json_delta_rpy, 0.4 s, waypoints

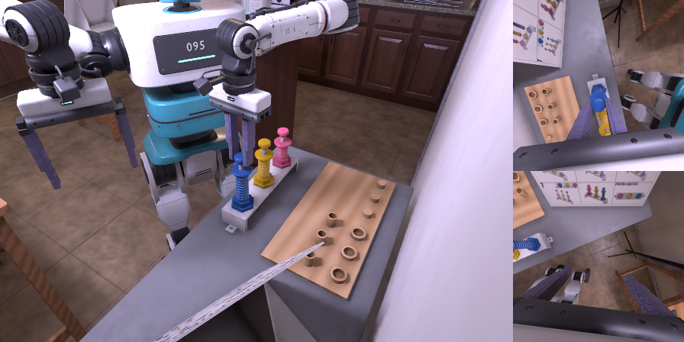R 392 -299 247, 0 0 -100, 0 -100 0, 128. L 417 -5 197, 1 -1 -100, -91 -42 0, 30. Base. Camera 960 -245 626, -69 36 -62, 46 89 0

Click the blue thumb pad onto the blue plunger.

{"right": {"position": {"x": 0.8, "y": -0.1, "z": -0.1}, "rotation": {"roll": 0.0, "pitch": 0.1, "yaw": 0.0}}, "left": {"position": {"x": 0.4, "y": 0.1, "z": 0.0}, "rotation": {"roll": 0.5, "pitch": 0.4, "yaw": 0.0}, "grip": 0.33}, "base": {"forward": -0.1, "left": 0.0, "turn_left": 0.0}}
